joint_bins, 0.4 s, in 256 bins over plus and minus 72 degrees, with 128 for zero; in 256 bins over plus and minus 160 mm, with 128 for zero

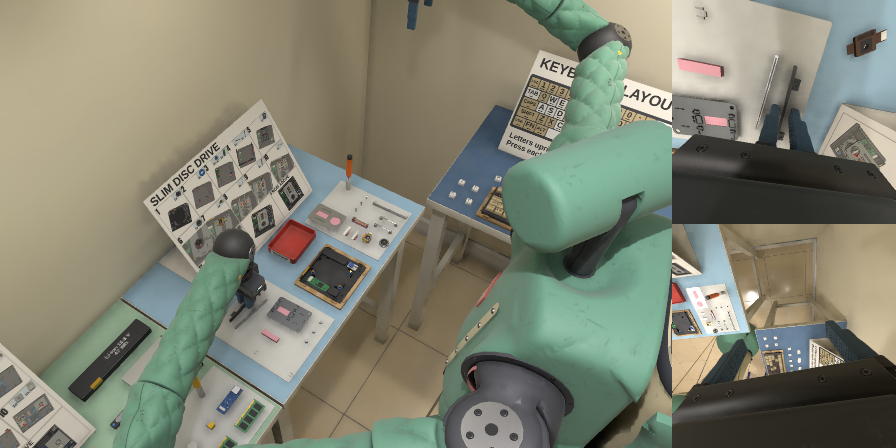R joints -27 87 54 105 95 -116 14, 543 -718 1226, 0 0 -100, 0 -100 0, 110. L joints 72 31 -90 109 -108 87 -20, 668 1 820, 0 0 -100, 99 -16 0, 15. Torso joints 669. Camera 174 535 1978, 27 -57 -78, -90 -44 0

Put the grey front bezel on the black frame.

128 128 128 128 128 128 128 255 128 129 128 128 128 128 128 35 128
